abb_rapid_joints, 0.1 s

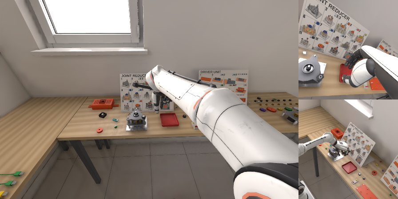R joints -14 -8 109 -42 59 31, 582 68 151, 1 0 -100, 93 -36 1, 34, tips 21 39 177, 34 94 178, 9 94 178, -14 57 94, -30 55 85. Torso joints 280. Base. Camera 29 152 586, 83 -4 -56, -5 -100 0
MoveAbsJ [-13.8,-8.5,108.9,-42.3,58.6,31.0], vmax, fine, tool0;
g_MoveTo 33.8;
Set_thumb [21.2,39.0,176.6];
Set_index [33.8,94.1,178.1];
Set_middle [9.1,94.0,178.1];
Set_ring [-13.8,57.3,93.6];
Set_little [-29.9,55.3,84.7];
Set_torso [280.0];
Set_base [0.0,0.0,0.0];

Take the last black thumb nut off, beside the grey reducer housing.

MoveAbsJ [-22.4,-7.1,107.4,-50.3,66.9,42.5], vmax, fine, tool0;
g_MoveTo 33.6;
Set_thumb [21.4,38.6,176.0];
Set_index [33.3,93.6,177.7];
Set_middle [9.3,93.9,177.4];
Set_ring [-13.8,57.2,93.0];
Set_little [-29.4,55.4,84.9];
Set_base [-0.2,-0.1,0.0];
